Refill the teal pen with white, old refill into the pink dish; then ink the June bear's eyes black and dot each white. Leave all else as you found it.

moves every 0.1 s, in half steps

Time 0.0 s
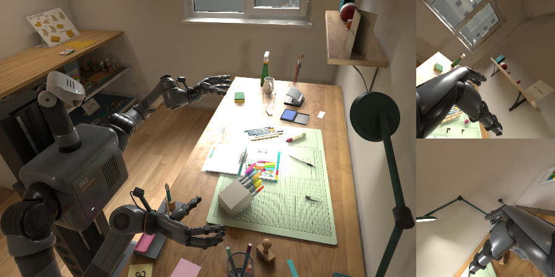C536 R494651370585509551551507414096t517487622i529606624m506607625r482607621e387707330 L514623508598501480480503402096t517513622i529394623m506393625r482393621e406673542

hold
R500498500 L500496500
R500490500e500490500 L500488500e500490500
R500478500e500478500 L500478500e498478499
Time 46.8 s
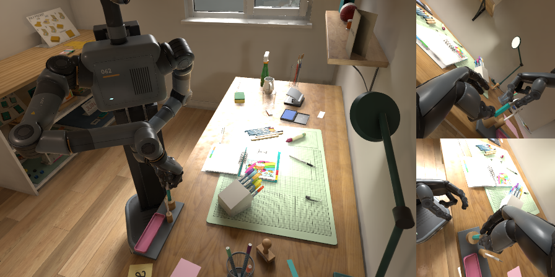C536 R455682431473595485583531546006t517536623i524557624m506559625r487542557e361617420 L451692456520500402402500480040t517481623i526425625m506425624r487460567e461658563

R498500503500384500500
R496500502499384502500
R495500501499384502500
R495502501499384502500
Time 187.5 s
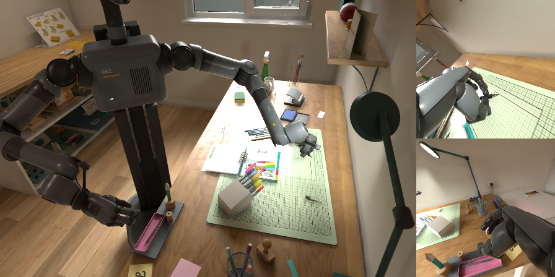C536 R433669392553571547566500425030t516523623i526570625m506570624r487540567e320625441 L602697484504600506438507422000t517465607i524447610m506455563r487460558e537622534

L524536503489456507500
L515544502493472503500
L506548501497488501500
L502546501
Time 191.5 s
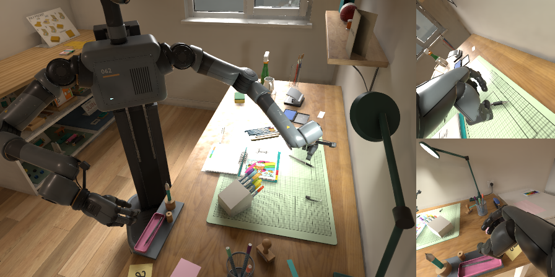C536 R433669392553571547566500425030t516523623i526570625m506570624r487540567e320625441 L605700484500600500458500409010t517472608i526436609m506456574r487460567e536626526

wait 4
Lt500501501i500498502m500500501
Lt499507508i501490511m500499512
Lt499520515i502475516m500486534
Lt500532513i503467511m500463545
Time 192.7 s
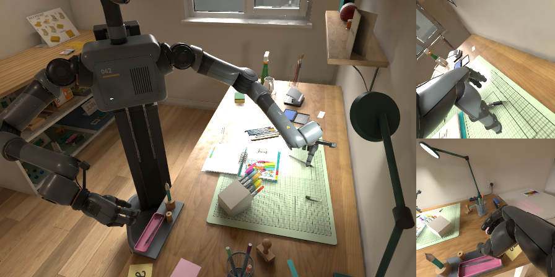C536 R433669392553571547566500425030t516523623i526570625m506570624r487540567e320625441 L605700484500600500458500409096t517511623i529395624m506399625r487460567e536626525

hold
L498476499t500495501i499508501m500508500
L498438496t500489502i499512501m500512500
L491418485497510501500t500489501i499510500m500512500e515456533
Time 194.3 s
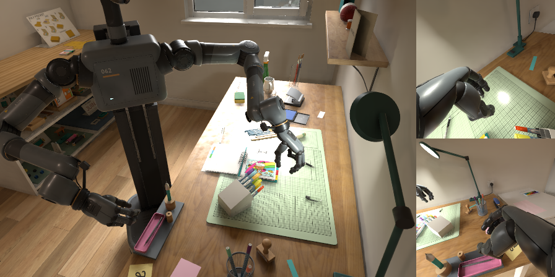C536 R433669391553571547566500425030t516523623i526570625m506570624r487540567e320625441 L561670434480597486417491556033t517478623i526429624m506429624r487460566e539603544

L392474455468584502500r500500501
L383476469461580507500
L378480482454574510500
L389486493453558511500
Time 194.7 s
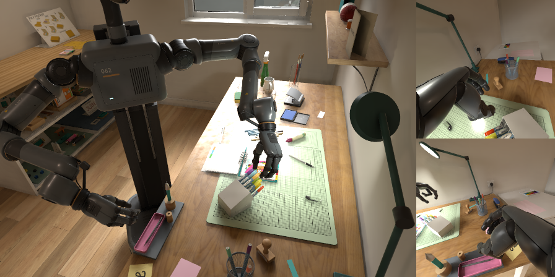C536 R433669392553571547566500425030t516523623i526570625m506570624r487540567e320625441 L535664427466591477464510593036t517480624i526427625m506427624r487460567e539596547

L416492500458536514500
L436498505465520519500
L444498508468514518500
L430502516463512526500
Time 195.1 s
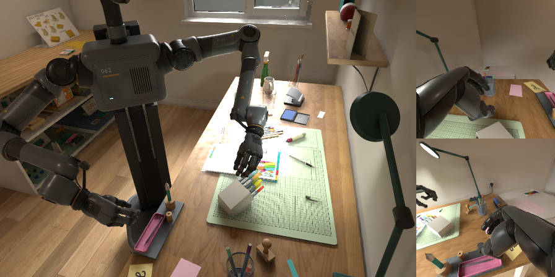C536 R433669392553571547566500425030t516523623i526570625m506570624r487540567e320625441 L520663427452580463479531593036t517480624i526427625m506427624r487460567e540587543

L409510526449502541500
L399516535442486553500
L403520539444470562500
L405524540451460564500
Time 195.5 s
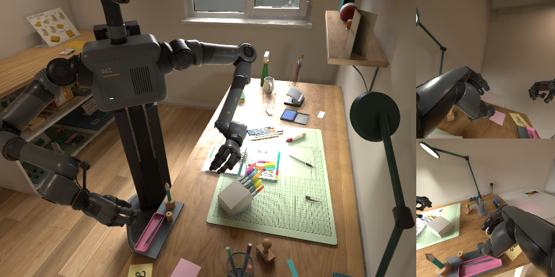C536 R433669392553571547566500425030t516523623i526570625m506570624r487540567e320625441 L497664433435535433457555571036t517480624i526427625m506427624r487460567e535613552

L402526541460450565500e402662550
L397528542473442563500
L395530546484436561500
L391534548494434555500
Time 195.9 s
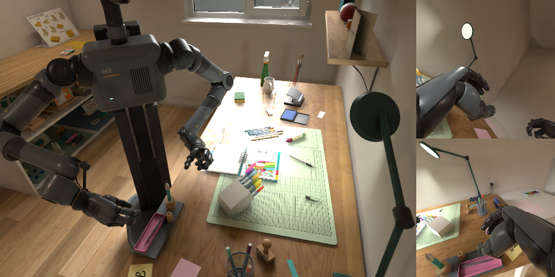C536 R433669391553571547566500425030t516523623i526570625m506570624r487540567e320625441 L477668441465491407412536530036t517480624i526427625m506427624r487460567e508645563

L387536551503436549500
L388542549512440542500
L400548542519448535500e350528493
L424560529518464525500e402520476
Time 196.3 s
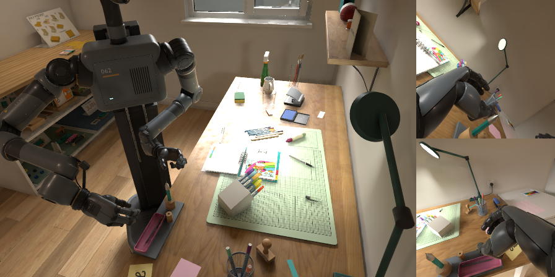C536 R433669392553571547566500425030t516523623i526570625m506570624r487540567e320625441 L455677451512495401401504487036t517480624i526427625m506427624r487460567e471657565

L458574512512484512500e453518466
L486568501
L499538497500500500500
hold
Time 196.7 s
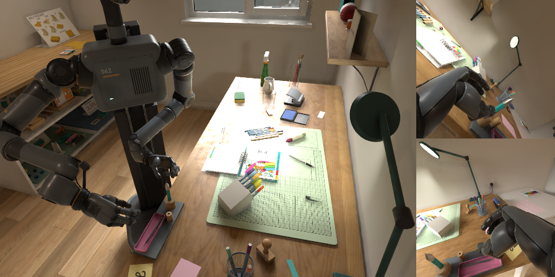C536 R433669391553571547566500425030t516523623i526570625m506570624r487540567e320625441 L450690453520500402402500480036t517480624i526427625m506427624r487460567e464660559

hold
L499500502
hold
hold
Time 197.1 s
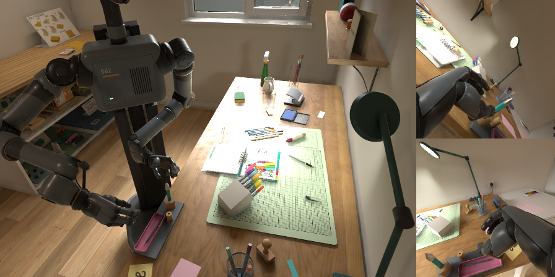C536 R433669392553571547566500425030t516523623i526570625m506570624r487540567e320625441 L450690453520500402402500480036t517480624i526427625m506427624r487460567e464660559

hold
hold
hold
L506506471t500499500i500501500m500501500
L512510442
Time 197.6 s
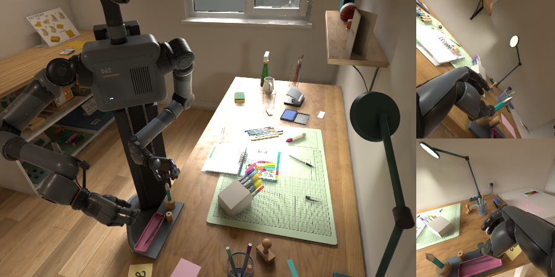C536 R433669392553571547566500425030t516523623i526570625m506570624r487540567e320625441 L451691449520500402402500480035t517479624i526427625m506427624r487460567e464661557

L515512434
L511512439502502501500
L510506450
L510502461
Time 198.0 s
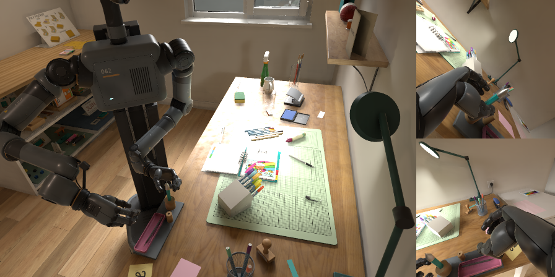C536 R433669391553571547566500425030t516523623i526570625m506570624r487540567e320625441 L453693436520500402402500480034t517479624i526428625m506428624r487460567e462664548

L507502469
L504502474
L502500485
hold
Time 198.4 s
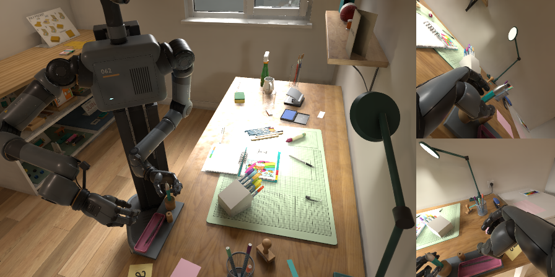C536 R433669391553571547566500425030t516523623i526570625m506570624r487540567e320625441 L454693432519500402402500481034t517479624i526428625m506428624r487460567e461665544

hold
hold
Lt500497500i500502500m500503500
Lt500495500i500505500m500505500
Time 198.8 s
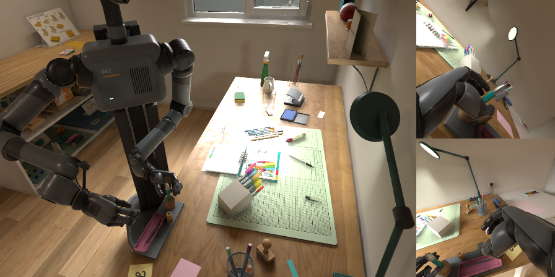C536 R433669392553571547566500425030t516523623i526570625m506570624r487540567e320625441 L454693432519500402402500481032t517477624i526429625m506430624r487460567e461665544

Lt500495500m500505500
Lt500495500i500505500m500505500
Lt500496500i500505500m500505500
Lt500496500i500505500m500505500
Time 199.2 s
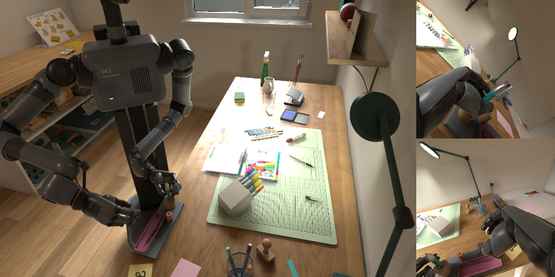C536 R433669392553571547566500425030t516523623i526570625m506570624r487540567e320625441 L454693432519500402402500481019t517472624i525436625m506436625r487460567e461665545

Lt500496500i500505500m500505500
Lt500495500i500505500m500505500
Lt500495500i500505500m500505500
Lt500495500i500505500m500503500
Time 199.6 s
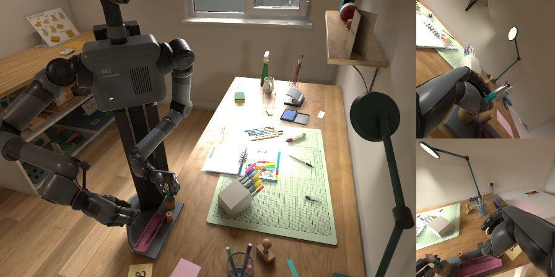C536 R433669392553571547566500425030t516523623i526570625m506570624r487540567e320625441 L454693432519500402402500481010t517468624i525441625m506441625r487460567e461665545

Lt500499500i500502500m500501500
Lt501487496i500506498m500506497r500500499
Lt503475490i499511495m500512494r500500497
Lt504467485i499515493m500516492
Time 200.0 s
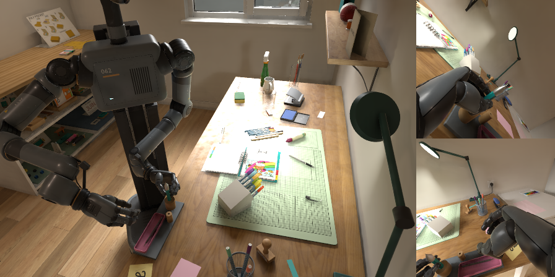C536 R433669392553571547566500425030t516523623i526570625m506570624r487540567e320625441 L454693432519500402402500481007t517465623i525442625m506441625r487460565e461665545

Lt504469486i499516493r500500497
L500498500i499517493m500517492r500500497e508502498
L500488500r500500497e514502497
L502478501r500500497e517502499
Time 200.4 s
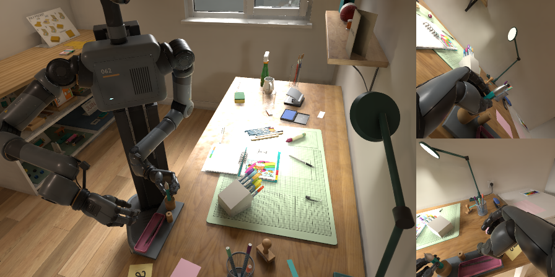C536 R433669392553571547566500425030t516523623i526570625m506570624r487540567e320625441 L454692432519500402402500481007t517465623i525442624m506442625r487460562e463665544

L500468500e522502499
L500458500r500499497e517500503
L500448500e508498510
L501440498
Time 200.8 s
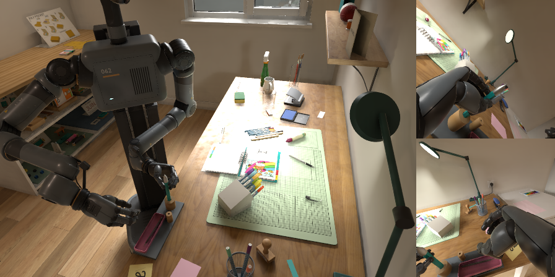C536 R433669391553571547566500425030t516523623i526570625m506570624r487540567e320625441 L454683432519501402402500481007t517465623i525442624m506442625r487459558e466665545

L509428496m500516491r500499498e494494522
L522420495498498499500e493492524
L548420490489492495500
L576426483481488489500
